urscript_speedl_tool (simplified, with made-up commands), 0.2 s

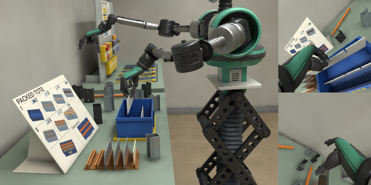R -303 176 1764, -20 98 3, -97 -21 14, 96, tips 15 -12 123, 23 106 124, 6 106 125, -10 40 66, -21 39 59. L -56 341 1278, -5 99 -11, 100 4 -3, 0, tips 15 -41 124, 26 -52 124, 7 -53 126, -10 -43 56, -22 -42 51. Base. Camera 507, -1 25 97, 100 4 0

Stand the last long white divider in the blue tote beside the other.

right: speedl(in_tool([0.000, 0.000, 0.000, 0.00, 0.00, 0.00]), a=5)
right: rq_move(0)
right: set_thumb([0.000, 0.000, 0.000])
right: set_index([0.000, 0.000, 0.000])
right: set_middle([0.000, 0.000, 0.000])
right: set_ring([0.000, 0.000, 0.000])
right: set_little([0.000, 0.000, 0.000])
left: speedl(in_tool([0.017, 0.003, 0.023, 0.00, 0.00, 0.00]), a=5)
left: rq_move(255)
left: set_thumb([0.000, 0.000, 0.000])
left: set_index([0.000, 0.000, 0.000])
left: set_middle([0.000, 0.000, 0.000])
left: set_ring([0.000, 0.000, 0.000])
left: set_little([0.000, 0.000, 0.000])
set_base([0.000, 0.000, 0.00])
